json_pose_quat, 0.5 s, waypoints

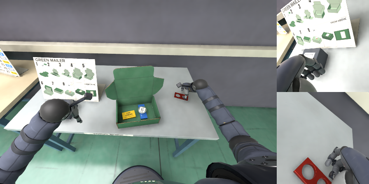R 572 -428 34, 0 0 -100, 96 -29 0, 35, tips 15 13 111, 15 82 111, 6 43 75, -10 41 66, -22 39 59. L 443 244 154, 1 0 -100, -88 -48 0, 62, tips 15 -8 124, 21 -85 126, 4 -85 125, -13 -86 122, -28 -88 109. Base. Head -10 48. Camera 128 -14 626, 66 -12 -74, -17 -98 0
{"right": {"position": [0.572, -0.428, 0.034], "rotation": [0.000, -0.802, -0.597, 0.000], "gripper": 0.035, "thumb": [0.015, 0.013, 0.111], "index": [0.015, 0.082, 0.111], "middle": [0.006, 0.043, 0.075], "ring": [-0.010, 0.041, 0.066], "little": [-0.022, 0.039, 0.059]}, "left": {"position": [0.443, 0.244, 0.154], "rotation": [0.000, 0.859, -0.512, 0.004], "gripper": 0.062, "thumb": [0.015, -0.008, 0.124], "index": [0.021, -0.085, 0.126], "middle": [0.004, -0.085, 0.125], "ring": [-0.013, -0.086, 0.122], "little": [-0.028, -0.088, 0.109]}, "base": [0.000, 0.000, 0.000], "head": [-0.174, 0.839]}

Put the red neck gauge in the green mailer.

{"right": {"position": [0.571, -0.429, 0.030], "rotation": [-0.002, -0.867, -0.497, 0.001], "gripper": 0.034, "thumb": [0.015, 0.013, 0.110], "index": [0.015, 0.082, 0.112], "little": [-0.021, 0.039, 0.059]}, "left": {"middle": [0.004, -0.086, 0.125], "little": [-0.028, -0.087, 0.109]}, "head": [-0.173, 0.838]}
